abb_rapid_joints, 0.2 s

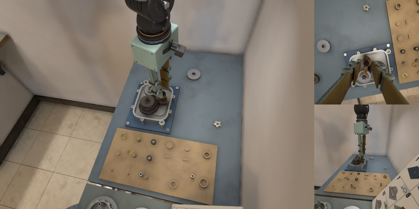R joints 31 37 112 0 31 79, 640 -368 136, 1 0 -100, -94 35 -1, 36. Torso joints 155. Camera 213 -510 733, 50 20 -84, 23 -97 -10
MoveAbsJ [31.1,37.2,111.6,0.2,30.9,78.9], vmax, fine, tool0;
g_MoveTo 36.3;
Set_torso [155.0];

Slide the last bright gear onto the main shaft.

MoveAbsJ [31.0,36.8,111.3,0.2,31.8,79.0], vmax, fine, tool0;
